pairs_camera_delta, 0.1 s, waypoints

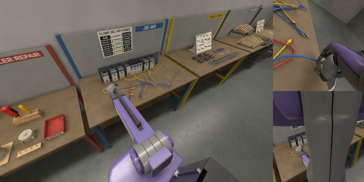R -105 105 969, -5 62 79, 99 14 -5, 0, tips 17 39 103, 20 55 103, 7 33 70, -8 29 64, -17 31 57. Base. Camera 838, 0 -68 -73

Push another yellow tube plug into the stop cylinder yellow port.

position x=-59 y=+50 z=+4 rotation rx=-0.3 ry=+16.0 rz=+17.6 grip=+1 thumb thumb_x=+2 thumb_y=+14 thumb_z=-9 index index_x=+3 index_y=-15 index_z=-11 middle middle_x=+0 middle_y=+0 middle_z=+0 ring ring_x=+0 ring_y=+0 ring_z=-1 little little_x=+1 little_y=+0 little_z=+1 | base forward=+0 left=+0 turn_left=+0.0
